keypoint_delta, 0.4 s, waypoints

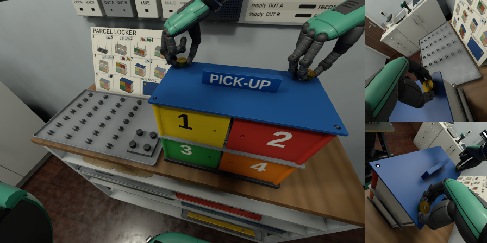R 275 188 310, 0 100 0, -99 0 -11, 21, tips 15 28 124, 24 63 125, 5 64 125, -10 40 62, -21 39 57. L -9 188 391, 0 100 0, 100 0 -7, 20, tips 15 -29 124, 24 -64 125, 6 -64 125, -10 -40 62, -21 -39 56. Base. Head 15 40. Camera 479, -3 74 67, 100 4 0

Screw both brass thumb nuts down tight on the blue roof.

R500499500485501496515501505t502526491i498487496m500487495r500500496l500501497 L500499500484501498514501501t503469487i497517494m500517492r500499496l500499497 B500500500
